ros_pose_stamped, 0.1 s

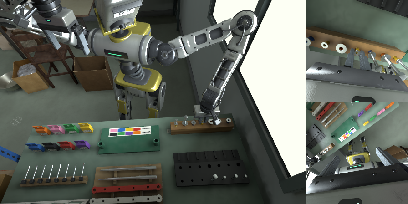R 274 -52 544, 0 0 -100, 0 -100 0, 110. L 144 440 88, 0 0 -100, 38 -93 0, 17. Base. Camera 634 390 881, -54 -24 -81, -33 94 -6
right_pose: {position: {x: 0.2745, y: -0.0515, z: 0.5444}, orientation: {x: -1.000, y: 0.002, z: 0.001, w: 0.000}}
right_gripper: {position: 0.1100}
left_pose: {position: {x: 0.1438, y: 0.4404, z: 0.0883}, orientation: {x: 0.981, y: 0.192, z: -0.002, w: 0.000}}
left_gripper: {position: 0.0170}
base: {forward: 0.0000, left: 0.0000, turn_left: 0.000}

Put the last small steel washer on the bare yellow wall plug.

right_pose: {position: {x: 0.2745, y: -0.0514, z: 0.5444}, orientation: {x: -1.000, y: 0.002, z: 0.001, w: 0.000}}
left_pose: {position: {x: 0.1438, y: 0.4405, z: 0.0882}, orientation: {x: 0.981, y: 0.192, z: -0.002, w: 0.001}}
left_gripper: {position: 0.0320}
